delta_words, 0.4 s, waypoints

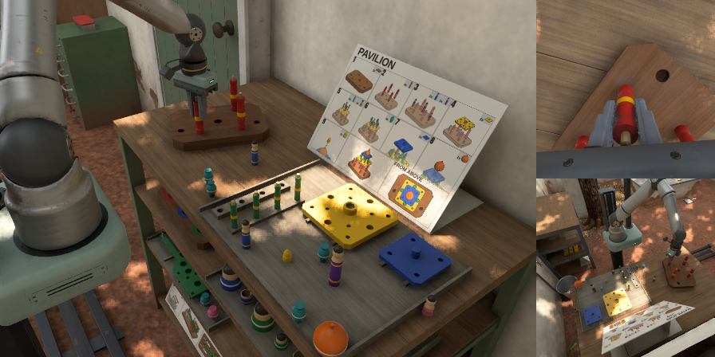R -185 579 1092, 0 100 0, -83 0 56, 21. Base. Camera 1533, 0 59 81, 100 0 0

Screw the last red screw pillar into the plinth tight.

R down 2 tipaway 0 open 12 B500500500
